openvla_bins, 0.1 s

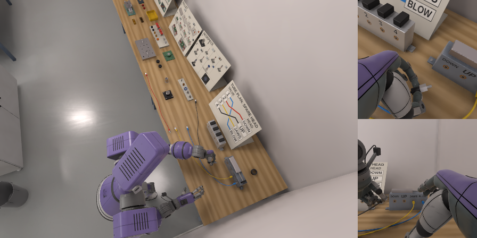R 89 435 1331, 43 -28 86, 85 -20 -49, 96, tips 15 -12 123, 21 106 124, 4 106 125, -13 107 122. L 238 302 1465, 37 83 43, -36 55 -75, 1, tips 17 -34 107, 20 -56 108, 7 -45 63, -10 -43 56. Base. Camera 1514, 2 -45 -89

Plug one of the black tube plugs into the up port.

128 128 128 128 128 128 255 128 128 128 128 128 128 128 128 128 128 128 128 133 136 127 119 116 115 0 128 128 128 128 128 128 128 128 128 128 128 128 128 128 128
